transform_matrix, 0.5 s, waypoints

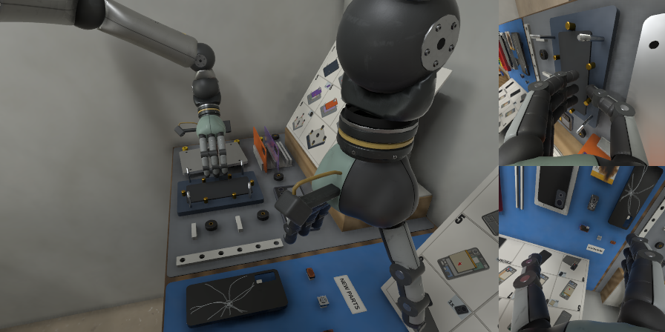R 398 -220 193, 0 0 -100, 0 100 0, 126, tips 0 -75 145, 23 74 147, 0 74 147, -23 74 147. L 475 260 44, -28 -58 -77, 34 68 -64, 9, tips 0 15 145, 23 -13 147, 0 -12 146, -23 -12 146. Base. Camera 188 -349 464, 46 71 -53, 82 -57 -5
right matrix: -1.000 0.000 -0.002 0.398 0.000 1.000 0.000 -0.220 0.002 0.000 -1.000 0.193; gripper: 0.126; thumb: 0.000 -0.075 0.145; index: 0.023 0.074 0.147; middle: 0.000 0.074 0.147; ring: -0.023 0.074 0.147
left matrix: -0.896 0.342 -0.282 0.475 0.444 0.684 -0.578 0.260 -0.005 -0.644 -0.765 0.044; gripper: 0.009; thumb: 0.000 0.015 0.145; index: 0.023 -0.013 0.147; middle: 0.000 -0.012 0.146; ring: -0.023 -0.012 0.146
base: 0.000 0.000 0.000

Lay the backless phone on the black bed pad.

right matrix: -1.000 0.000 -0.001 0.398 0.000 1.000 0.001 -0.220 0.001 0.001 -1.000 0.193
left matrix: -0.900 0.338 -0.276 0.471 0.436 0.689 -0.579 0.252 -0.005 -0.642 -0.767 0.045; thumb: 0.000 0.014 0.145; middle: 0.000 -0.011 0.146; ring: -0.023 -0.013 0.146
